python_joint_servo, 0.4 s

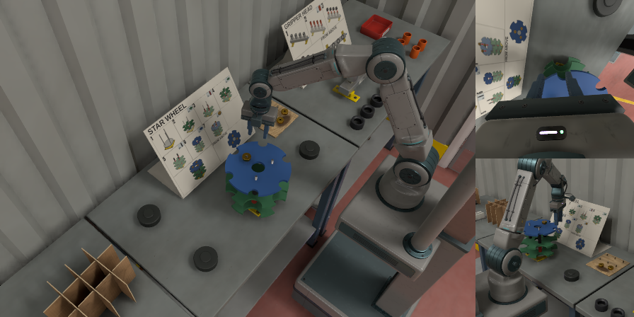R joints -8 25 19 96 -9 60 98, 533 199 221, 0 0 -100, -92 -39 0, 43. Torso joints 557. Base. Camera -12 969 1308, 38 -47 -80, -76 -65 1
arm.servo_j([-0.141, 0.443, 0.339, 1.674, -0.165, 1.049, 1.705])
arm.gripper.move(0.043)
torso.move(0.557)
base.move(0.000, 0.000, 0.000)

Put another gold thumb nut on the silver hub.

arm.servo_j([0.118, 0.492, 0.439, 1.734, -0.247, 0.965, 0.884])
base.move(0.000, 0.000, -0.001)
